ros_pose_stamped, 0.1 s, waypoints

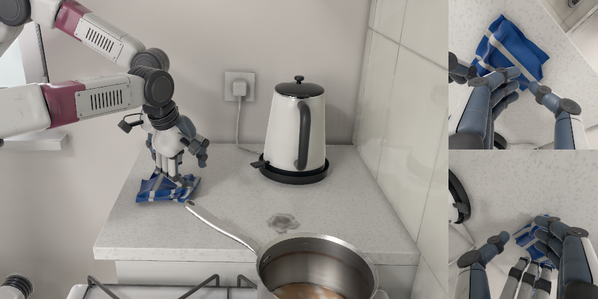R 751 35 979, 29 30 -91, -69 -60 -41, 38, tips 0 -31 144, 23 25 146, 0 25 146, -23 25 146. L 677 101 963, 7 -5 -100, -62 78 -8, 13, tips 0 17 143, 23 -13 146, 0 -14 145, -23 -13 146. Camera 843 -807 1416, -2 91 -41, 100 2 0
right_pose: {position: {x: 0.7508, y: 0.0353, z: 0.9792}, orientation: {x: -0.891, y: 0.403, z: -0.071, w: 0.198}}
right_gripper: {position: 0.0384}
right_thumb: {thumb_x: 0.0000, thumb_y: -0.0308, thumb_z: 0.1445}
right_index: {index_x: 0.0230, index_y: 0.0252, index_z: 0.1462}
right_middle: {middle_x: 0.0000, middle_y: 0.0253, middle_z: 0.1463}
right_ring: {ring_x: -0.0230, ring_y: 0.0253, ring_z: 0.1463}
left_pose: {position: {x: 0.6768, y: 0.1006, z: 0.9632}, orientation: {x: -0.327, y: 0.944, z: -0.036, w: 0.024}}
left_gripper: {position: 0.0135}
left_thumb: {thumb_x: 0.0000, thumb_y: 0.0172, thumb_z: 0.1431}
left_index: {index_x: 0.0230, index_y: -0.0132, index_z: 0.1456}
left_middle: {middle_x: 0.0000, middle_y: -0.0140, middle_z: 0.1454}
left_ring: {ring_x: -0.0230, ring_y: -0.0131, ring_z: 0.1456}

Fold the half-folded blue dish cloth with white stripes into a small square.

right_pose: {position: {x: 0.7507, y: 0.0368, z: 0.9800}, orientation: {x: -0.898, y: 0.385, z: -0.076, w: 0.200}}
right_gripper: {position: 0.0320}
right_thumb: {thumb_x: 0.0000, thumb_y: -0.0229, thumb_z: 0.1429}
right_index: {index_x: 0.0230, index_y: 0.0220, index_z: 0.1456}
right_middle: {middle_x: 0.0000, middle_y: 0.0231, middle_z: 0.1455}
right_ring: {ring_x: -0.0230, ring_y: 0.0231, ring_z: 0.1455}
left_pose: {position: {x: 0.6784, y: 0.0955, z: 0.9612}, orientation: {x: -0.385, y: 0.922, z: -0.039, w: 0.021}}
left_gripper: {position: 0.0132}
left_thumb: {thumb_x: 0.0000, thumb_y: 0.0191, thumb_z: 0.1442}
left_index: {index_x: 0.0230, index_y: -0.0161, index_z: 0.1463}
left_middle: {middle_x: 0.0000, middle_y: -0.0166, middle_z: 0.1461}
left_ring: {ring_x: -0.0230, ring_y: -0.0160, ring_z: 0.1463}
